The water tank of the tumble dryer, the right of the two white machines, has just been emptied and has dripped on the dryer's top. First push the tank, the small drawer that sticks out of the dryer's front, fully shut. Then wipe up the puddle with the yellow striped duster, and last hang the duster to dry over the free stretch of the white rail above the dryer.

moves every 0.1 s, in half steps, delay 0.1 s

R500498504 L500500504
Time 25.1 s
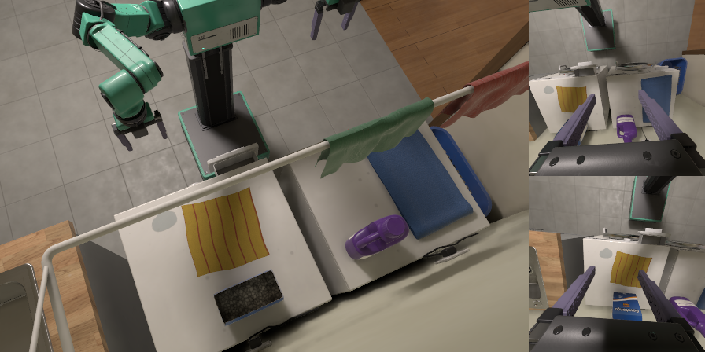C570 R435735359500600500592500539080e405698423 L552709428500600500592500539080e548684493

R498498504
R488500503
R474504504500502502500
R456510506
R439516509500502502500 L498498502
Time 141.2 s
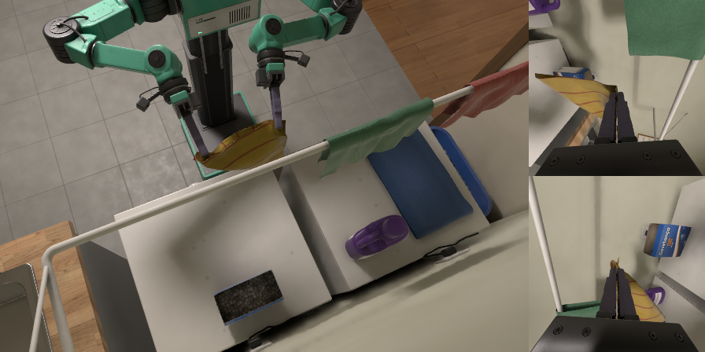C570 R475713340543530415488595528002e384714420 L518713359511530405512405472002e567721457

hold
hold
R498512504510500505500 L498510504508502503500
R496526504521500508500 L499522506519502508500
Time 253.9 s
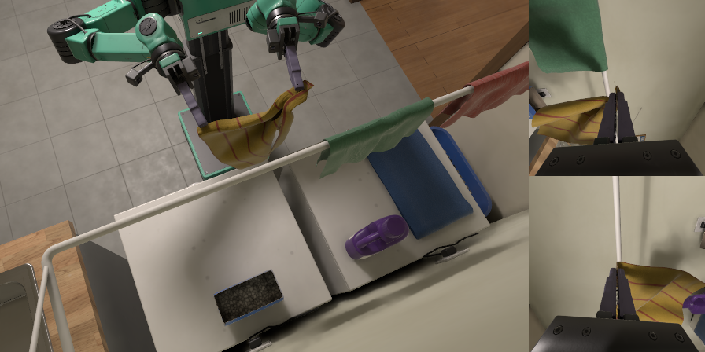C570 R478670338545500411510599505002e391707416 L524666356516496401499400503003e554722446

L500496506
hold
hold
hold
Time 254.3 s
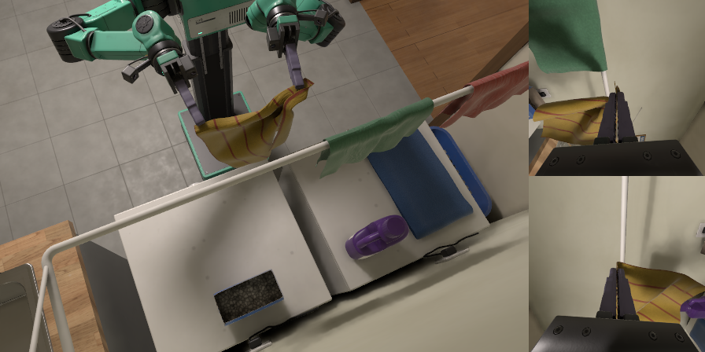C570 R477669338545500411508600504002e390707416 L524666356516497401499400503003e554722446

hold
R502498506
R504498506
hold
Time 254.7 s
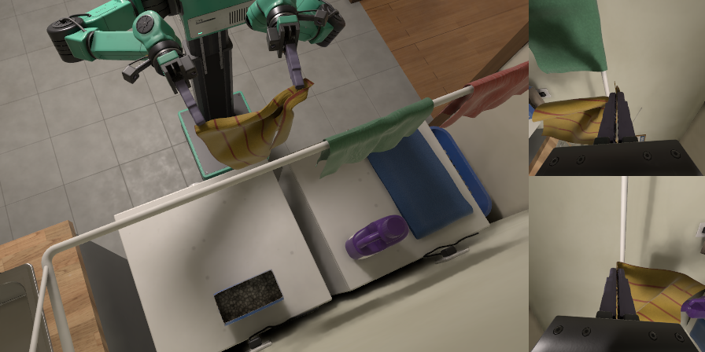C570 R477670338545500411508600504002e391707416 L524666357516497401499400503003e554722446

hold
hold
hold
hold
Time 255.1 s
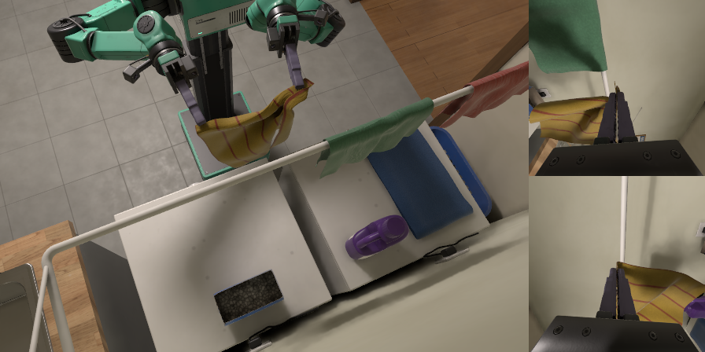C570 R478670338545500411508600504002e391707416 L524666356516497401499400503003e554722446

hold
hold
hold
hold
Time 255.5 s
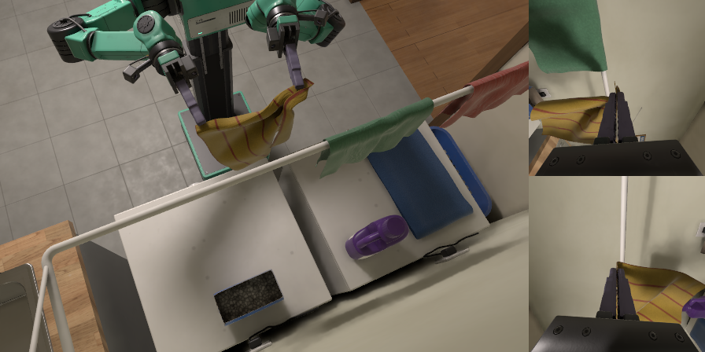C570 R478670338545500411508600504002e391707416 L524666357516497401499400503003e554722446

hold
hold
hold
hold
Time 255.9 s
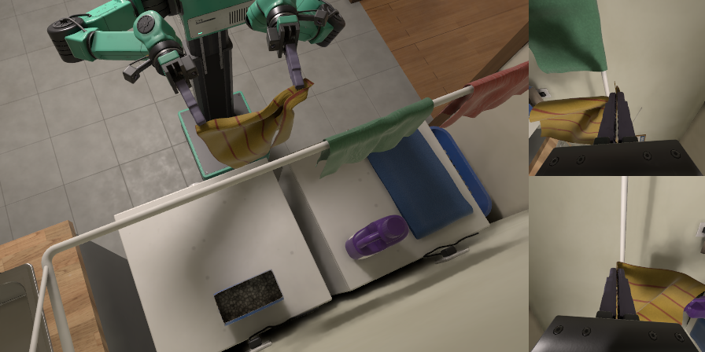C570 R478670338545500411508600504002e391707416 L524666356516497401499400503003e554722446

hold
hold
hold
hold
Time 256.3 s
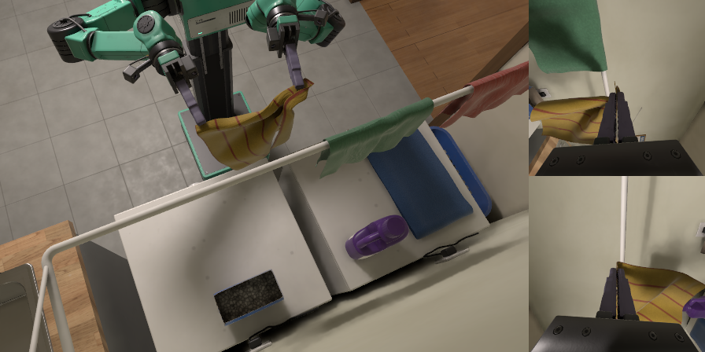C570 R478670338545500411508600504002e391707416 L524666356516497401499400503003e554722446

hold
hold
hold
R497510510510500505500 L497518510510500505500
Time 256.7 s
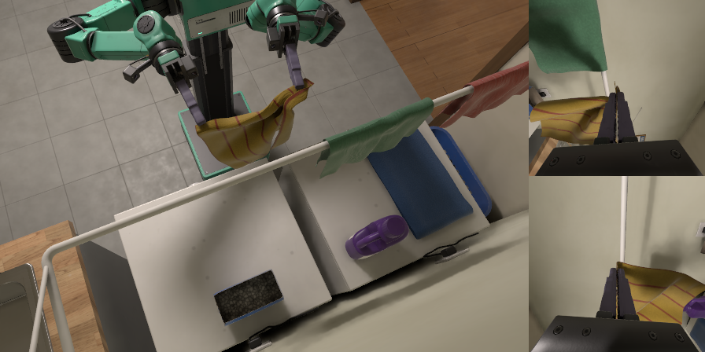C570 R478670338545500411508600504002e391707416 L524666356516497401499400503003e554722446

R493526515519500510500 L491538517521502510500
R490536521525500516500 L490548521527502514500
R488542523530498518500 L486554523531502515500
R490542523530498518500 L486560523535502515500
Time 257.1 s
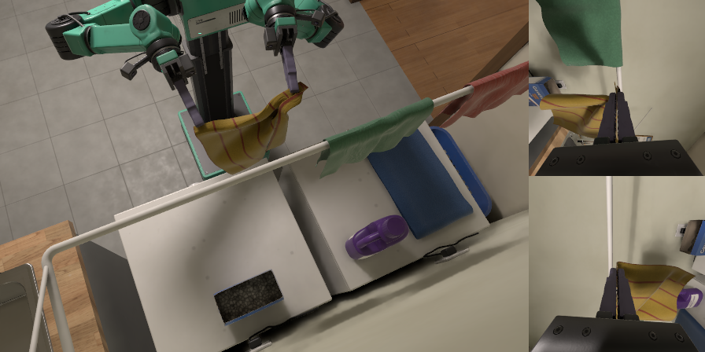C570 R475677341545520413498598521002e390705417 L522676360514516402508402485003e552723445

R490544521532498517500 L486560523535502515500
R490544521532498519500 L486560521535502515500
R490544523532498519500 L486560521533504515500
R490544521532500517500 L488558523533502515500
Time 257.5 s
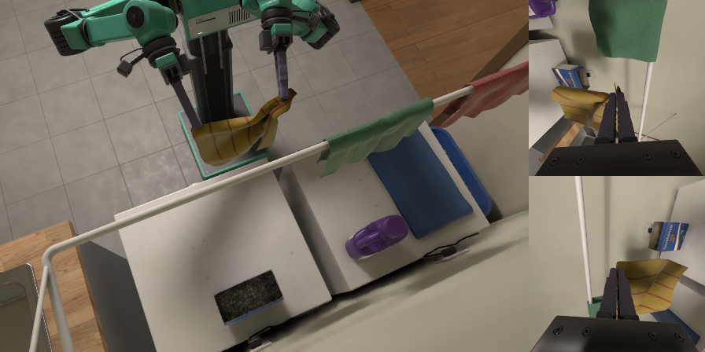C570 R473687345542545421485589543002e391702417 L518690364508542410518410460003e549723444

R492546521532500517500e512484497 L486558525533502515500
R492546519529500516500e514482497 L488558521533502515500e496498498
R489548517531500515500 L490558519533502515500e508492503
R491550515531498515500 L493558515533502515500e510490503
